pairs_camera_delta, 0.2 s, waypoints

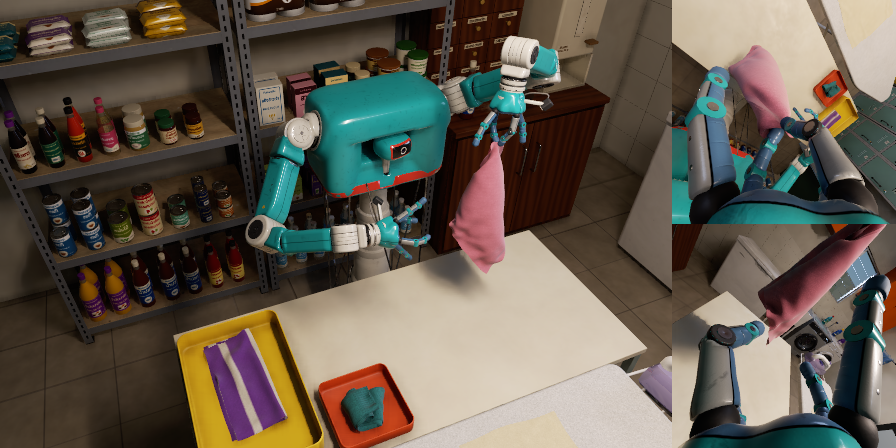R 223 13 1491, 94 -11 32, 32 58 -75, 60, tips 0 -36 123, 92 0 112, 0 37 123, -96 0 109. L 407 -206 1391, -9 90 43, 44 42 -79, 0, tips 0 4 123, 76 0 122, 0 -9 122, -75 0 122. Base. Camera 1307, -2 -76 -64

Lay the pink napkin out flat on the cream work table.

R: position x=+0 y=-1 z=+0 rotation rx=-0.1 ry=+0.1 rz=+0.0 grip=-1 thumb thumb_x=+0 thumb_y=+0 thumb_z=+0 index index_x=+3 index_y=+0 index_z=-3 middle middle_x=+0 middle_y=+0 middle_z=+0 ring ring_x=+0 ring_y=+0 ring_z=+1 | L: position x=+0 y=-1 z=+0 thumb thumb_x=+0 thumb_y=-8 thumb_z=-5 index index_x=+0 index_y=+0 index_z=+0 middle middle_x=+0 middle_y=+12 middle_z=-6 ring ring_x=-1 ring_y=+0 ring_z=+0
